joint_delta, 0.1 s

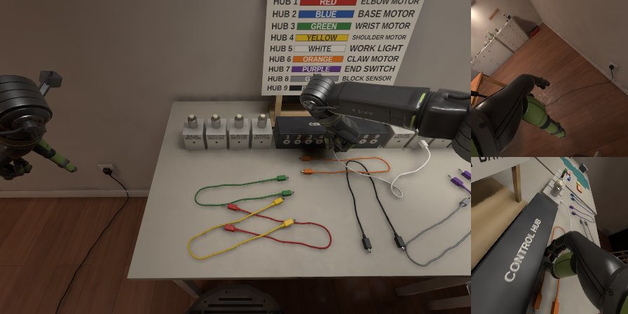R joints 88 33 -107 79 -112 100 -38, 534 -294 44, 2 0 -100, -8 -100 -1, 5, tips 14 37 124, 24 59 125, 5 57 125, -10 42 56, -22 42 51. L joints 126 70 -133 121 -111 103 -44, 382 426 147, 3 0 -100, -1 -100 0, 96, tips 15 12 123, 23 -106 124, 6 -106 125, -10 -40 66, -21 -39 60. Torso joints 389. Base. Head 0 52. Camera 97 1 551, 62 0 -79, 0 -100 0

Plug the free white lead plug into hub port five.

R498485504473508505496495t504527487i497486495m500487494r500500500l501499501 L499499500499500499500500t500500500i500500500r500500500l500500500 B500500500
